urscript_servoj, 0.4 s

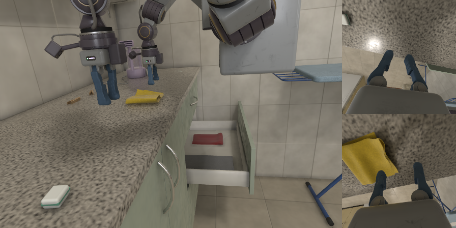R joints 141 21 38 121 45 -27 -2, 339 -171 963, 0 -4 -100, 1 -100 4, 60. L joints 152 52 43 130 73 -30 -22, 297 269 1015, 0 0 -100, 0 -100 0, 25. Torso joints 472. Base. Camera 72 664 1115, 23 -92 -33, -97 -21 -9
servoj([2.4579, 0.3590, 0.6655, 2.1149, 0.7892, -0.4650, -0.0364]) # right
rq_move(42) # right
servoj([2.6578, 0.9049, 0.7469, 2.2723, 1.2743, -0.5254, -0.3875]) # left
rq_move(166) # left
set_torso([0.472])
set_base([0.000, 0.000, 0.0000])

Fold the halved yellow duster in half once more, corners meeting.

servoj([2.3598, 0.4015, 0.5896, 2.1531, 0.7788, -0.3094, -0.0815]) # right
servoj([2.6586, 0.9036, 0.7477, 2.2723, 1.2750, -0.5266, -0.3869]) # left
set_base([0.000, 0.000, -0.0003])
